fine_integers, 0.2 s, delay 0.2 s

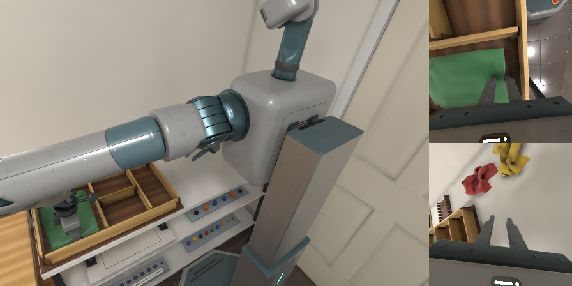R 494 -28 79, 47 33 -82, -43 -72 -54, 34. L 357 561 14, 8 0 -100, -100 1 -8, 25. Base. Camera -319 550 855, 62 -56 -56, -60 -79 12
49399,-2848,7928,-24903,7850,-5045,3424,35689,56105,1396,-21684,21900,-924,2512,0,0,0

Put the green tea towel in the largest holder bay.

49410,-2824,7920,-24905,7851,-5042,3424,36316,56083,1065,-21707,21883,-945,1838,3,11,2
